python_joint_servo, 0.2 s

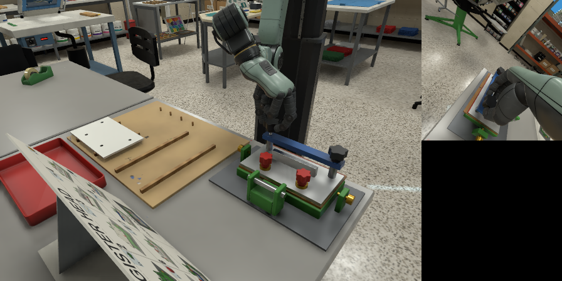R joints -2 9 117 39 -111 -58, 482 141 1047, 0 0 -100, 18 98 0, 30, tips 19 31 148, 31 79 150, 8 80 150, -13 51 67. Torso joints 790. Base. Camera 1106 341 1399, -72 -45 -54, -51 86 -3
arm.servo_j([-0.042, 0.152, 2.040, 0.681, -1.934, -1.016])
arm.gripper.move(0.030)
arm.move_thumb(0.019, 0.031, 0.148)
arm.move_index(0.031, 0.079, 0.150)
arm.move_middle(0.008, 0.080, 0.150)
arm.move_ring(-0.013, 0.051, 0.067)
torso.move(0.790)
base.move(0.000, 0.000, 0.000)

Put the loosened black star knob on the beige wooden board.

arm.servo_j([-0.042, 0.153, 2.041, 0.681, -1.936, -1.013])
arm.gripper.move(0.015)
arm.move_thumb(0.021, 0.045, 0.145)
arm.move_index(0.029, 0.072, 0.149)
arm.move_middle(0.008, 0.074, 0.148)
arm.move_ring(-0.013, 0.050, 0.068)
